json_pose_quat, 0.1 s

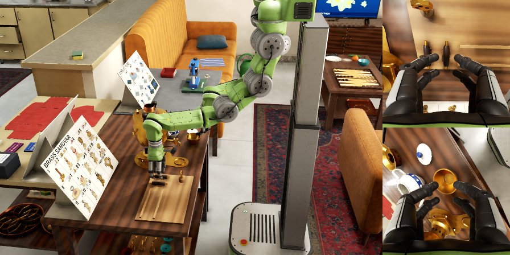R 424 -38 99, 32 -25 -91, -72 56 -41, 27, tips 18 -22 147, 18 21 146, -18 22 147, -18 -22 147. L 550 337 75, -1 0 -100, -1 100 0, 28, tips 18 22 147, 18 -22 146, -18 -22 146, -18 22 147. Base. Camera 162 1730 1111, 14 -86 -49, -99 -15 -2
{"right": {"position": [0.424, -0.038, 0.099], "rotation": [0.091, -0.428, 0.879, -0.187], "gripper": 0.027, "thumb": [0.018, -0.022, 0.147], "index": [0.018, 0.021, 0.146], "middle": [-0.018, 0.022, 0.147], "ring": [-0.018, -0.022, 0.147]}, "left": {"position": [0.550, 0.337, 0.075], "rotation": [0.004, 0.005, -1.000, 0.000], "gripper": 0.028, "thumb": [0.018, 0.022, 0.147], "index": [0.018, -0.022, 0.146], "middle": [-0.018, -0.022, 0.146], "ring": [-0.018, 0.022, 0.147]}, "base": [0.000, 0.000, 0.000]}

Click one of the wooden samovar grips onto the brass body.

{"right": {"index": [0.018, 0.022, 0.146]}, "left": {"position": [0.551, 0.337, 0.052], "rotation": [0.000, 0.000, -1.000, 0.000], "thumb": [0.018, 0.022, 0.146], "index": [0.018, -0.022, 0.147]}}
